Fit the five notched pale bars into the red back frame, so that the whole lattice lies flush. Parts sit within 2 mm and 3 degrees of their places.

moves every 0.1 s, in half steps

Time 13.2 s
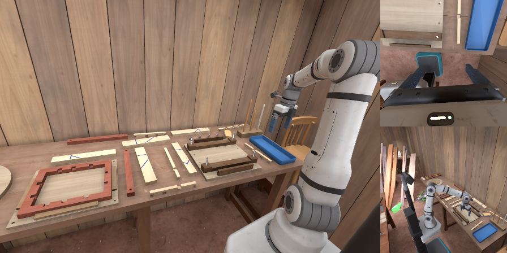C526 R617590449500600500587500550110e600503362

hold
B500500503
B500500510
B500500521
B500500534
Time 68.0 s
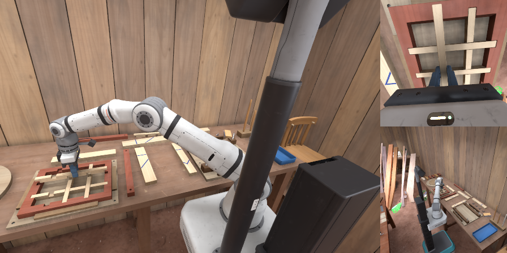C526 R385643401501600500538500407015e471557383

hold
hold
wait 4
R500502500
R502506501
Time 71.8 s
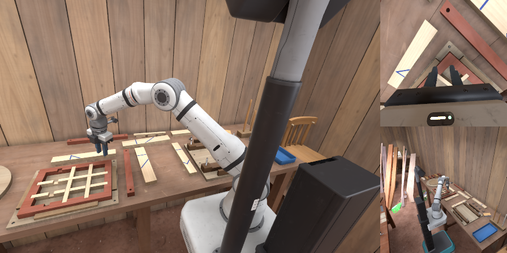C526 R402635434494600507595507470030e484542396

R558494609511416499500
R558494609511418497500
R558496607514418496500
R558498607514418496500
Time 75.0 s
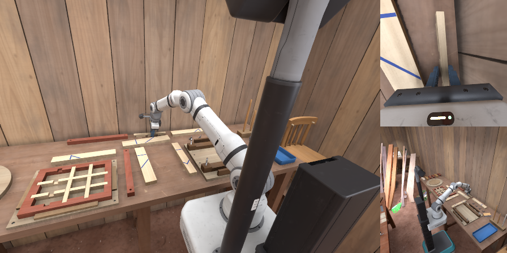C526 R443653522481595523469472591019e505561440

hold
hold
hold
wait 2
R500480500
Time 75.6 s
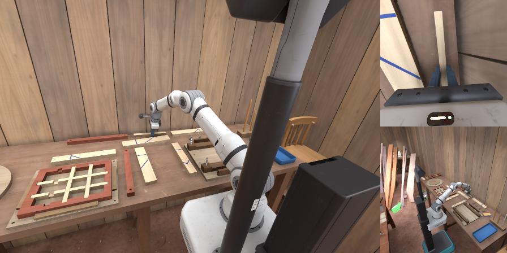C526 R443653522481596523469472591015e505561440

R499456498
R492428483499504502500
R480418463498512501500
R461438428493522502500
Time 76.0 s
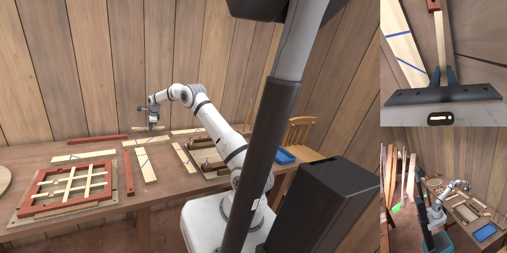C526 R440638517482596523475473593015e506553436

R445472398491532503500
R436490383491536503500
R435490381491536503500
R435490381490536505500
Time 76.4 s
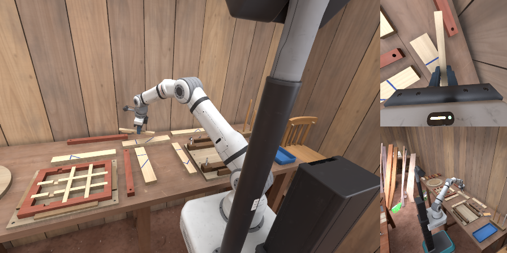C526 R429636495484597521498478598015e500544423

R437492381490536505500
R437494381489536503500
R437494381489538503500
R435496381491538503500
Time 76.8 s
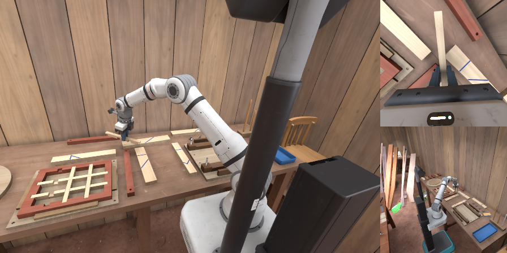C526 R414634467487598517528487595015e494541411

R435496381493536504500
R437496381493536504500
R436498383491538503500
R436500383491538502500
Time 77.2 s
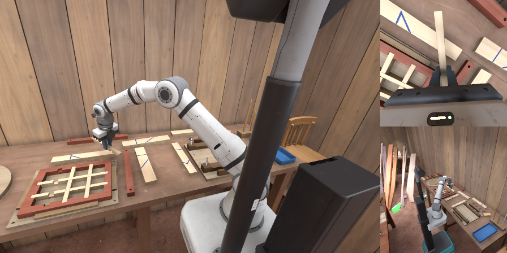C526 R400634441490598515554493584015e486541399

R437502381491538502500
R435500381493538502500
R435500381493536502500
R435502383493536502500
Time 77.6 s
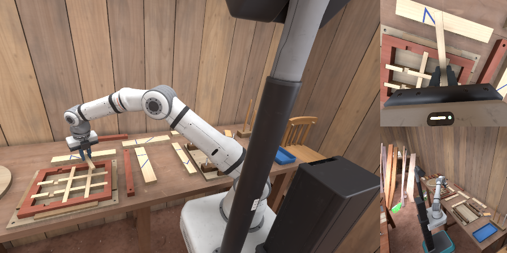C526 R387634416493599512574497567015e478547388

R436504383493538502500
R438504386495538503500
R440504391495534503500
R451514411496528501500
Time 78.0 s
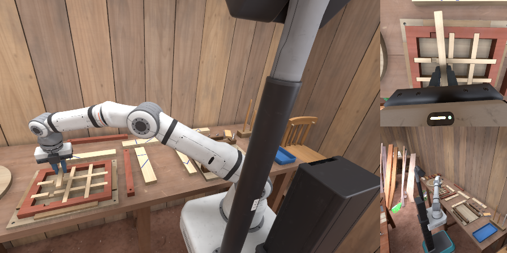C526 R374635392495599510589500545015e469559377

R463526435496522501500
R479538467498512501500
R490540491
R498524501
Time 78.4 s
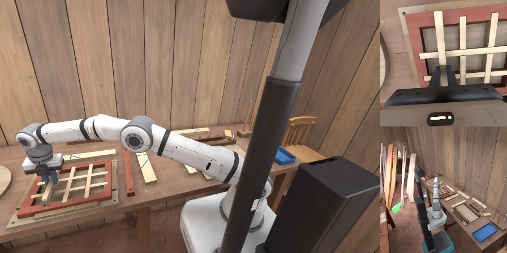C526 R370643385495599509593501538015e464570373

R499508502
R502498501500500500500
hold
R500500500
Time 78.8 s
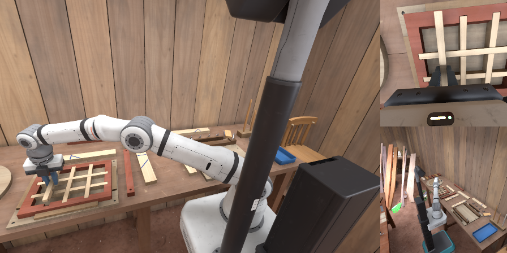C526 R370643386495599509593501538015e464570373

hold
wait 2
R501500498
R501504498
R501508498
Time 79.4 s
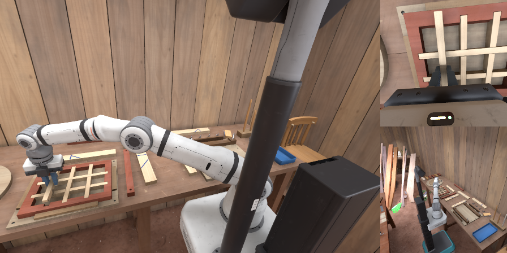C526 R370643385495599509593501538015e464571373

R501510498
R501510498
R501510498
R500510500
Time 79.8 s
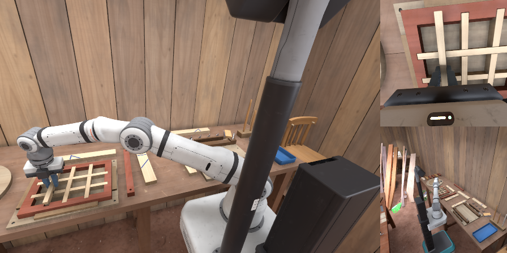C526 R370646385495599509593501538015e464571373

R500510500
R500510500
R500510500
R500510500
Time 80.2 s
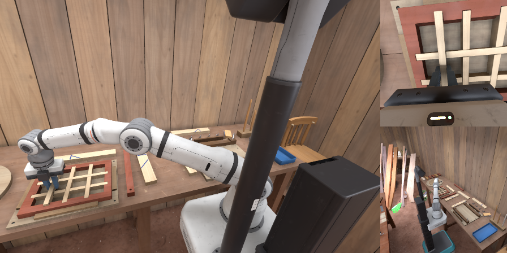C526 R370648385495599509593501538015e464572373

R502508501
R500510500
R500508500
R501508498
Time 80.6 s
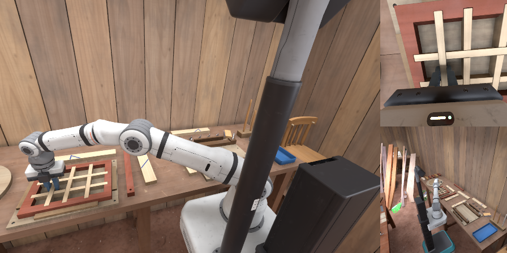C526 R370650385495599509593501538015e463573373

hold
hold
R500502500500500500515
R500502500500500500513
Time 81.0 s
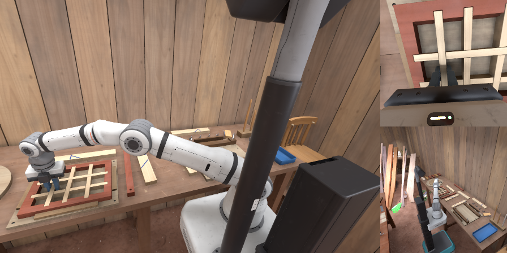C526 R370651385495599509593501538020e463573373

hold
hold
R500492500
R500474500
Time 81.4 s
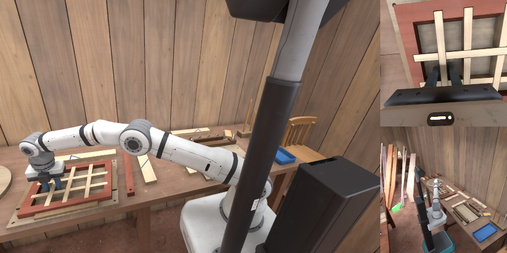C526 R370650385495599509593501538028e463573373

R502448499500500500532
R509420498
R518402497496500499500
R533390495493500496500
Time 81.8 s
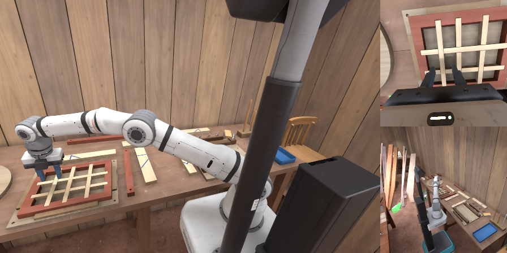C526 R373632384496600507593501538046e466565373

R545392495491500495500
R550398492491500495500
R544412492492500493500
R533434495493500494500
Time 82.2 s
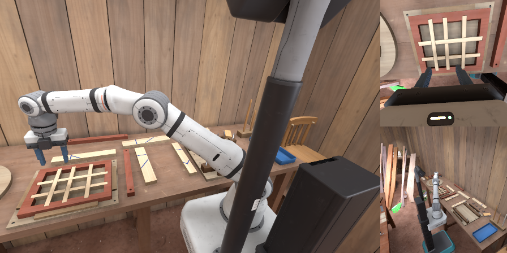C526 R382612383499600501593500538060e474549374

R519460499
R508482500
R502496499
hold
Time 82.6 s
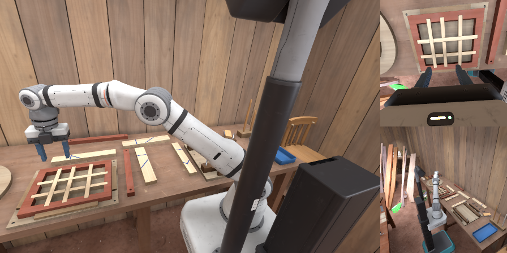C526 R384608383500600501593500538060e476546374

R500500500
hold
hold
hold
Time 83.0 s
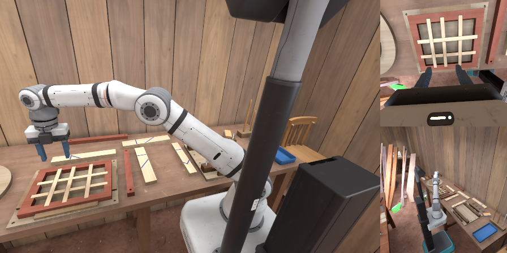C526 R384608383500600501593500538060e476546374

hold
hold
hold
hold
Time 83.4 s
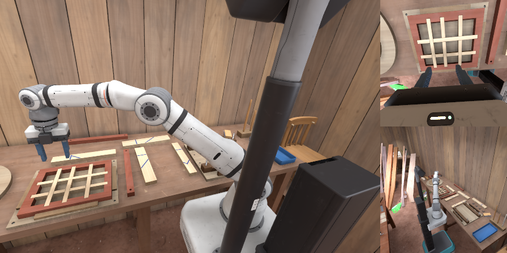C526 R384608383500600501593500538060e476546374

done
